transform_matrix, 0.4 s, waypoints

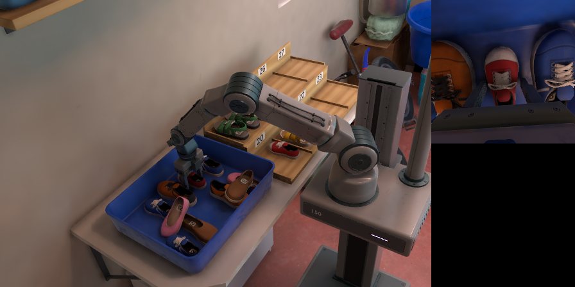R 218 -546 19, 0 0 -100, -100 4 0, 69. Base. Camera 1026 307 1076, -59 -52 -61, -58 80 -12
matrix: -0.041 -0.999 -0.001 0.218 -0.999 0.041 -0.002 -0.546 0.002 0.001 -1.000 0.019; gripper: 0.069
base: 0.000 0.000 0.000

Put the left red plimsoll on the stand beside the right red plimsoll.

gripper: 0.018
